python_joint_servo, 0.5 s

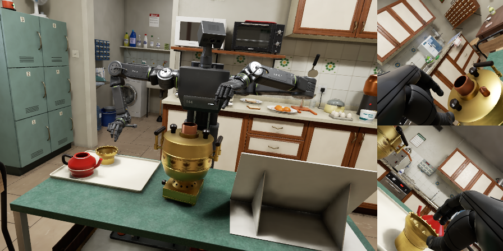R joints 51 103 -126 120 -96 -65 161, 300 -411 97, 73 8 -68, 67 8 73, 26, tips 13 20 104, 20 59 106, 5 59 105, -8 34 56, -18 33 50. L joints 101 62 -83 129 72 -49 38, 481 102 364, 29 -24 -93, -71 60 -38, 18, tips 13 -18 104, 13 -61 105, 5 -36 62, -8 -34 55, -18 -33 50. Torso joints 701. Base. Camera 1371 96 532, -95 -12 -29, -15 99 8
right.servo_j([0.888, 1.805, -2.200, 2.102, -1.683, -1.137, 2.808])
right.gripper.move(0.026)
right.move_thumb(0.013, 0.020, 0.104)
right.move_index(0.020, 0.059, 0.106)
right.move_middle(0.005, 0.059, 0.105)
right.move_ring(-0.008, 0.034, 0.056)
right.move_little(-0.018, 0.033, 0.050)
left.servo_j([1.759, 1.081, -1.450, 2.246, 1.249, -0.848, 0.672])
left.gripper.move(0.018)
left.move_thumb(0.013, -0.018, 0.104)
left.move_index(0.013, -0.061, 0.105)
left.move_middle(0.005, -0.036, 0.062)
left.move_ring(-0.008, -0.034, 0.055)
left.move_little(-0.018, -0.033, 0.050)
torso.move(0.701)
base.move(0.000, 0.000, 0.000)

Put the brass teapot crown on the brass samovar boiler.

right.servo_j([0.889, 1.764, -2.209, 2.072, -1.662, -1.154, 2.801])
right.move_index(0.020, 0.058, 0.105)
right.move_little(-0.018, 0.033, 0.051)
left.servo_j([1.760, 1.082, -1.450, 2.249, 1.248, -0.849, 0.673])
left.move_index(0.013, -0.060, 0.105)
left.move_little(-0.017, -0.033, 0.049)
